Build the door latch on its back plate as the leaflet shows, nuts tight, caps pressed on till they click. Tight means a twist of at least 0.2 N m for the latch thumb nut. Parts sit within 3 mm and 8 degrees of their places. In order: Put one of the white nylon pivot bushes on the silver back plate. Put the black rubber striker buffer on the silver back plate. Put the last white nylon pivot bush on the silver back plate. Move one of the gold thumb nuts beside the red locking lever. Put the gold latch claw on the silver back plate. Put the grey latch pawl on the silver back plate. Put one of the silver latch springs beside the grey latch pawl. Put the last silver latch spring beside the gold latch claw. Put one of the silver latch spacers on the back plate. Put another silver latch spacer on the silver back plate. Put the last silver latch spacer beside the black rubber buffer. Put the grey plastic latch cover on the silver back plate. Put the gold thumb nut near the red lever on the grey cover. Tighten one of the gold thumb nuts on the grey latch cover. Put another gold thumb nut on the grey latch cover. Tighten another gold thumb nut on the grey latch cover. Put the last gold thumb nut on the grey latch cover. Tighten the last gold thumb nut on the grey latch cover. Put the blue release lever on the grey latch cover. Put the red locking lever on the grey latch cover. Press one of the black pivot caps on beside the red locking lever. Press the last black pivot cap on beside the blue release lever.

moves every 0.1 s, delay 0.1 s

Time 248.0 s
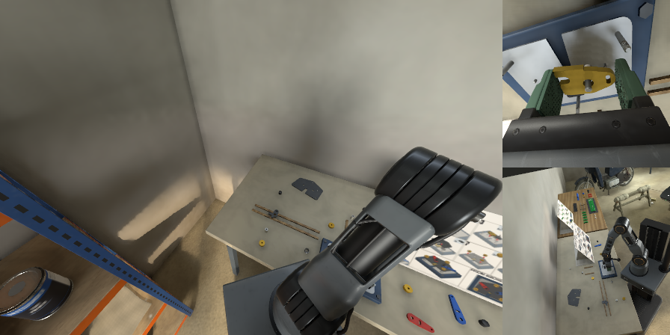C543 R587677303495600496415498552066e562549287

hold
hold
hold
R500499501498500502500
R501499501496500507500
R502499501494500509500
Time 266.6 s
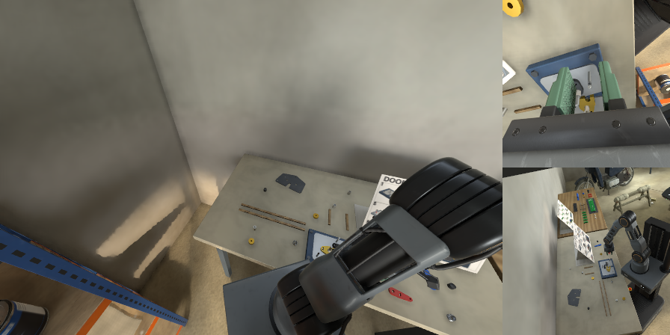C543 R607668295502600498454499411032e563547279

R500500499500501500500 B476502429
B476502431
B479501439
B482501449
B486501459
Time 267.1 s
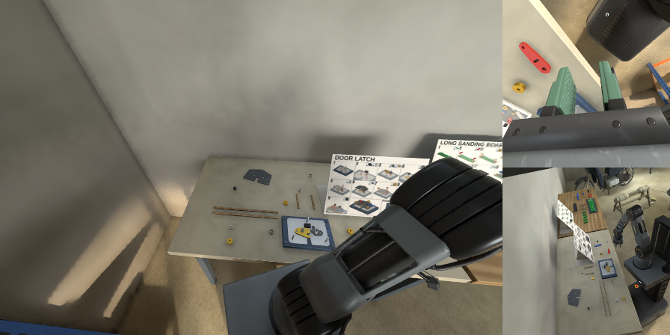C543 R607668295502600498453499412032e563547279

R500500501 B491500473
B496500489
R499500502500499500500
hold
hold
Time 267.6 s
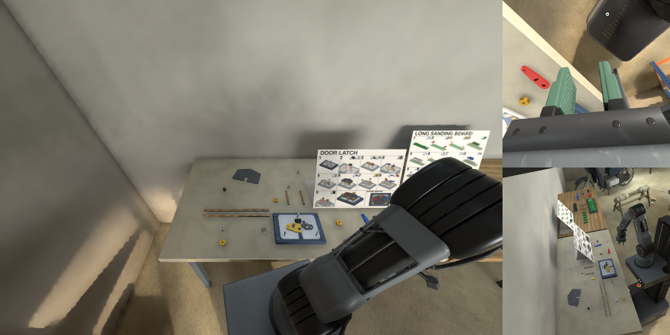C543 R607668295502600498454499411032e563547279

hold
R507502506500496500500
R517504513500491500500
R528508523500480500500
R537512530500469500500
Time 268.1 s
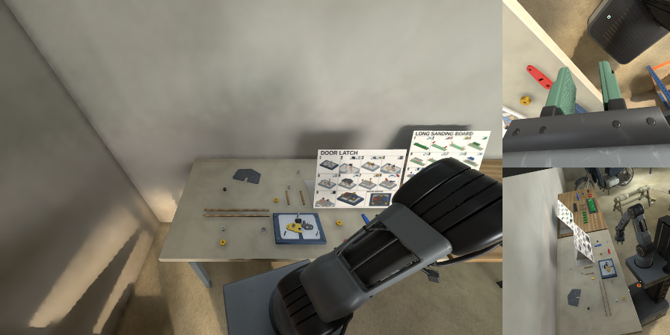C543 R614670301502600499469499405032e569551282

R542514532500464500500
R543514532500462500500
R542513532500462500500
R540513531501465500500
R533515525501477499500
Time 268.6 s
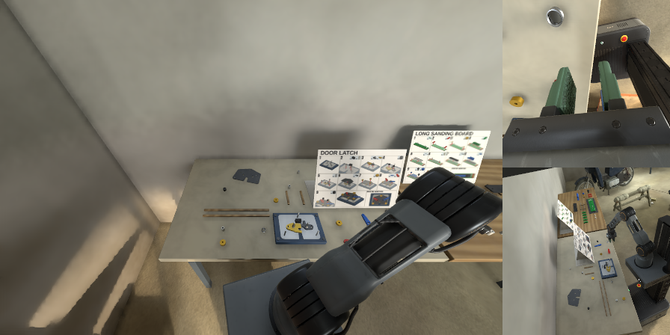C543 R637678318502600500537499407032e584566292

R525516518500489499500
R514513511
R505509505
R501504502
hold
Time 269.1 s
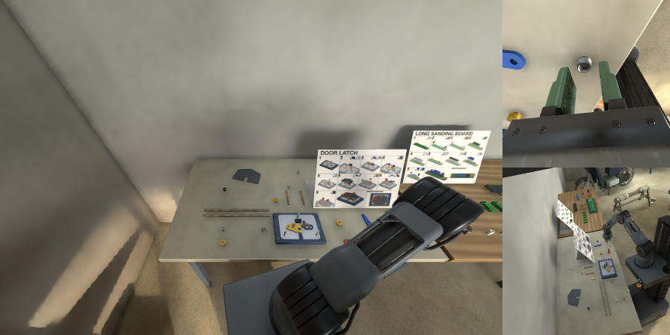C543 R644684324502600500546499411032e589574296

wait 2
R500501500
R501503501500500501500
R502505502
R503505502501500501500
R502505502
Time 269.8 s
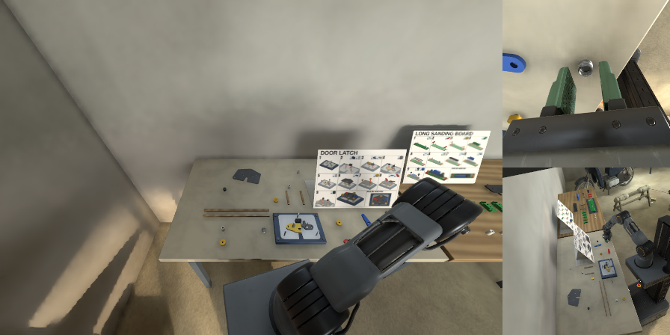C543 R644686324501600500546500411032e591576297

R500506501500500500500
R500506501
R500506500
R500506500
R500505500
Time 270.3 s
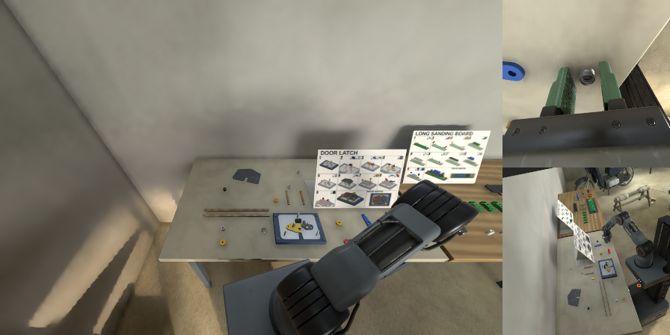C543 R645689325501600501546500411032e592578297

hold
hold
R500500500500500500468
hold
hold
hold
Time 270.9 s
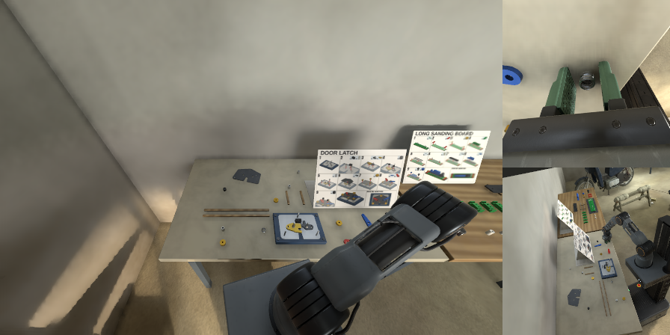C543 R645690325501600501546500411027e592579298

hold
hold
hold
hold
R499490500
R497480501
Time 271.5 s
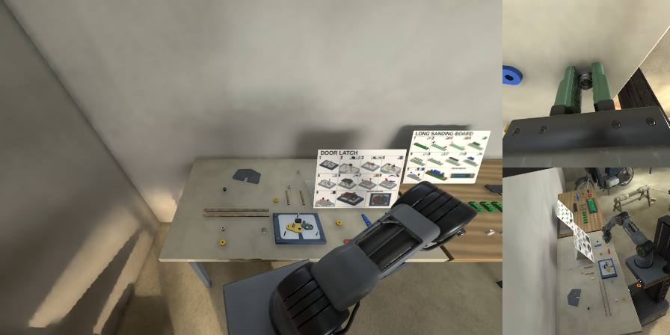C543 R645689325501600501546500411017e591578297

R488473503500498500500
R477473505500496500500
R465478508500491500500
R457485509500487501500
R452489510500485501500
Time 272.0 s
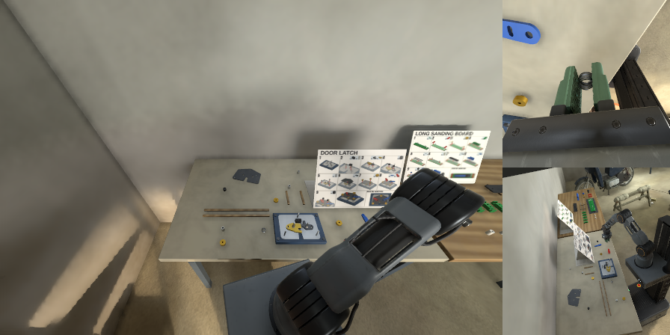C543 R633677328501600501554500416017e580564297

R449491510500485500500
R448492510500485500500
R449492511500485501500
R450492511499485501500
R450492511500485501500
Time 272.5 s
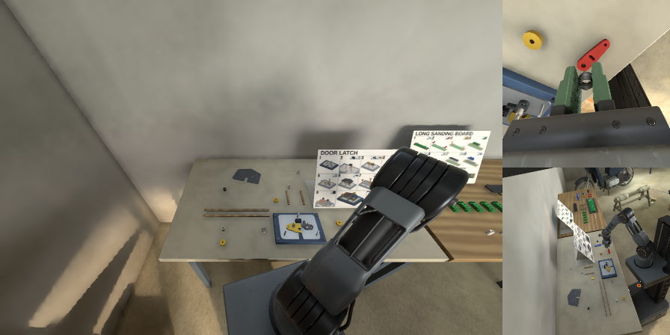C543 R605672333501600501576500435017e564554298

R450495511500485501500
R451497511500485500500
R452498511500485500500
R452498511500486501500
R454499511500491501500
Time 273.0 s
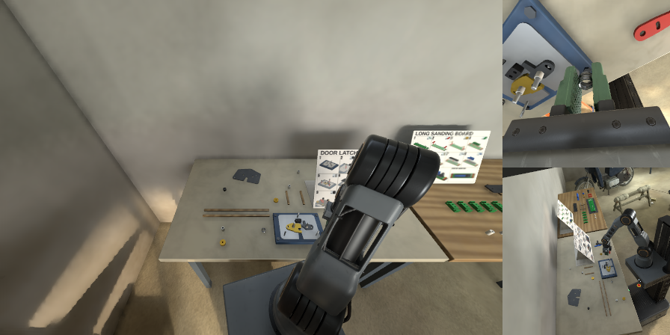C543 R578669339501600501591499459017e550549298

R459501510500496501500
R470502507
R481502504
R490504502
R495505501
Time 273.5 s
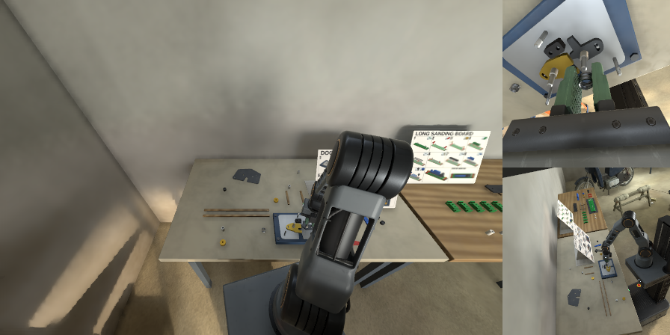C543 R561670342500600501594500465017e544548300

R498504501
hold
hold
hold
R502501500
R504503501
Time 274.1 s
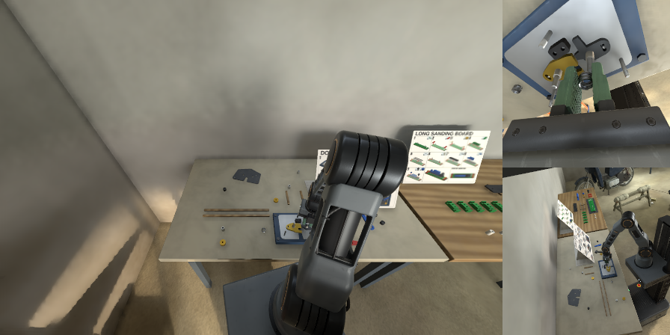C543 R560671343500600501594500465017e545549301

R504503501
R504502500
R502501500
hold
hold
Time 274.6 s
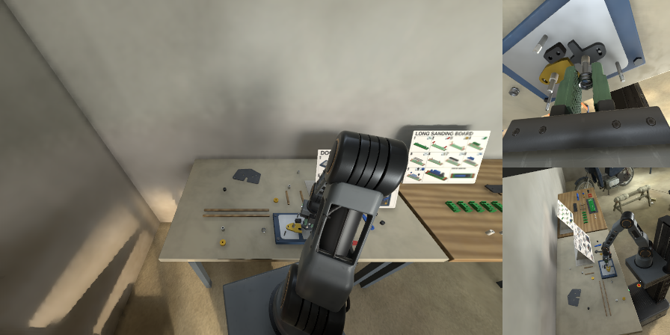C543 R562672343500600501594500465017e546550302

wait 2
R499501500
R499502500
R499503500
R500505500
R500506500
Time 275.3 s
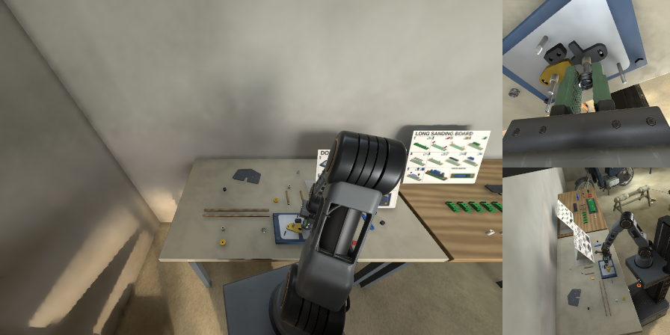C543 R561674343500600501594500465017e546550303

R500505500
R500505500
R500505500
R500505500
R500505500
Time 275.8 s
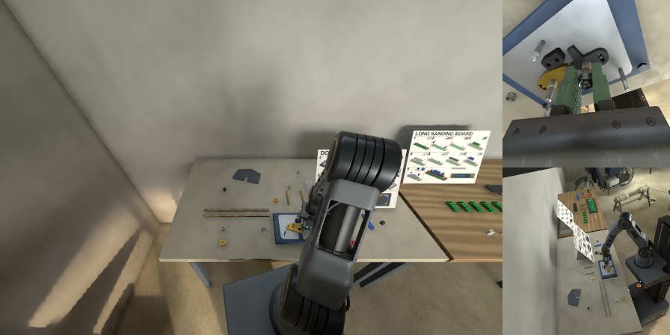C543 R561677343500600501594500465017e547552306

R500505500
R500506500
R500506500
R500505500
R500500500
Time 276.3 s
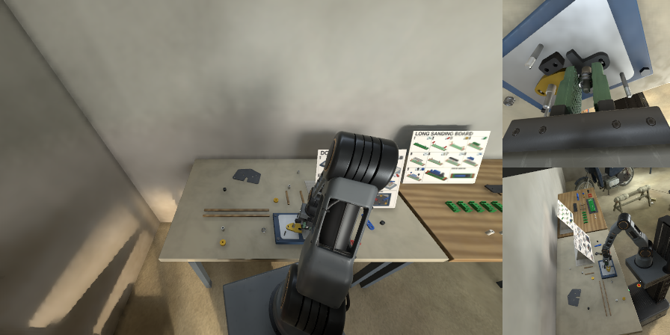C543 R562679343500600501594500465017e548553308

R500499500
R500500500
hold
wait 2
R500499500
hold
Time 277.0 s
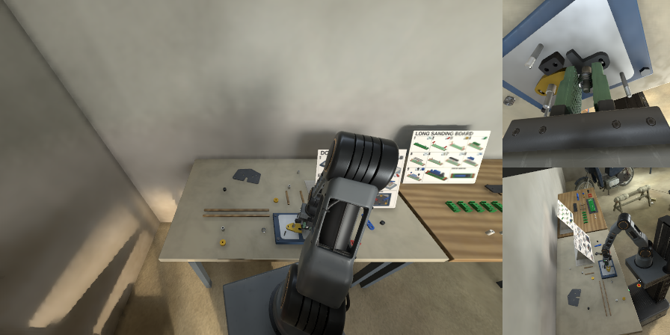C543 R561679343500600501594500465017e547553307

R501499499
hold
R500501500
R499503500
R499505500
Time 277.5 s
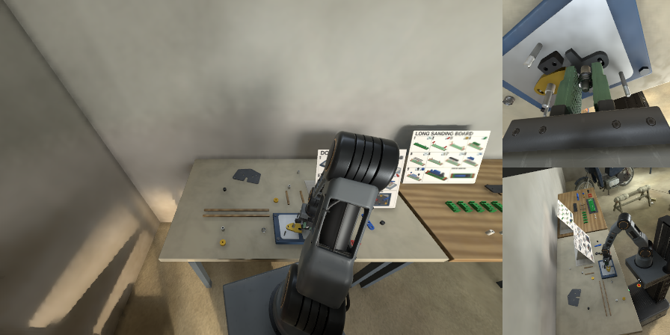C543 R562679343500600501594500465017e548553307

R500507500
R500500500500500500500
hold
hold
hold
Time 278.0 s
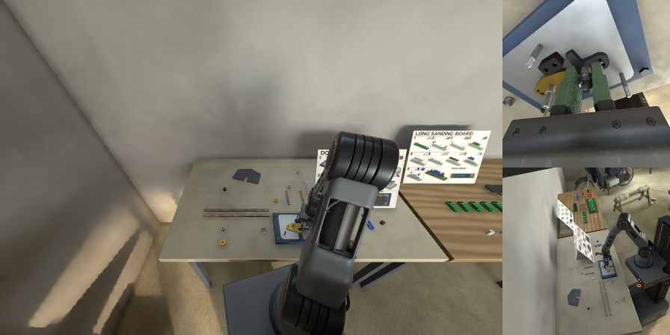C543 R562679343500600501594500465017e548553307

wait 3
R500499500
R499498500
hold
hold
R500503500
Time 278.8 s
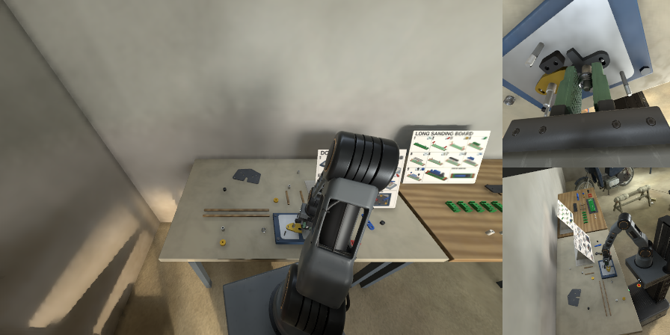C543 R561678343500600501594500465017e547553307

R500505500
R500506500
R499509500
R500500500
hold
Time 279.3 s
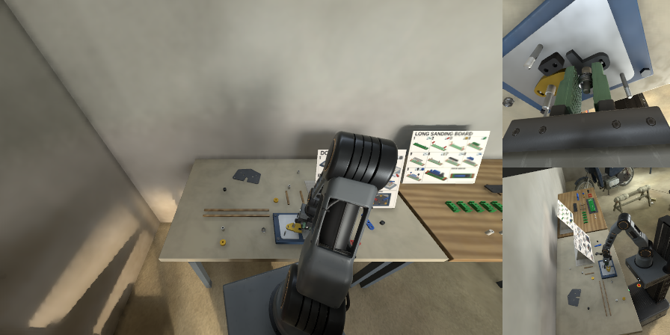C543 R561679343501600502594500465017e547553307

hold
hold
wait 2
R499500500
R499501500
R500502500
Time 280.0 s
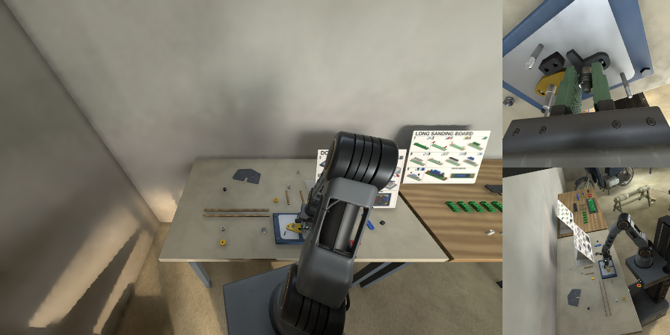C543 R561679343500600501594500465017e548553307

R500503500
R500503500
R500503500
R500503500
R500503500
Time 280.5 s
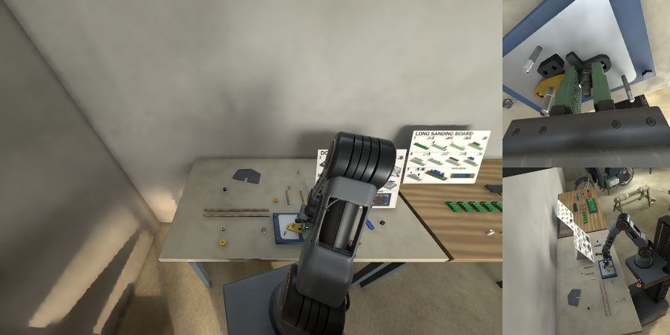C543 R561681343500600501594500465017e548554309

R500502500
R500502500
R500503500
R500503500
R500503500
